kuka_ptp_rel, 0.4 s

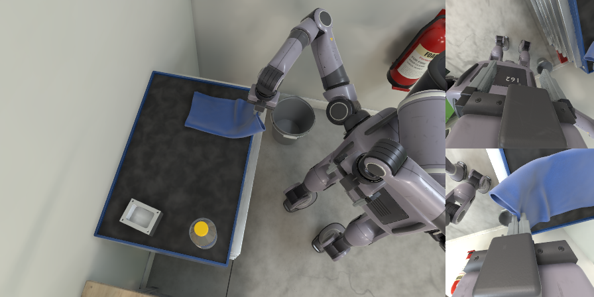R joints 41 116 -22 127 114 -94 -16, 259 -434 102, 3 -6 -100, 64 -77 7, 5. L joints 152 -3 -98 70 -28 100 -105, 274 -55 293, 0 0 -100, 0 -100 0, 94. Torso joints 353. Camera 655 -55 1070, -20 -31 -93, -84 54 0

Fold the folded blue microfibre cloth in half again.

R: PTP_REL {A1 -8.74, A2 -1.79, A3 10.82, A4 -11.22, A5 -0.05, A6 -5.40, A7 -5.47}
R: GRIP(0.2)
L: PTP_REL {A1 -0.07, A2 -0.03, A3 -0.04, A4 0.08, A5 -0.04, A6 -0.11, A7 0.00}
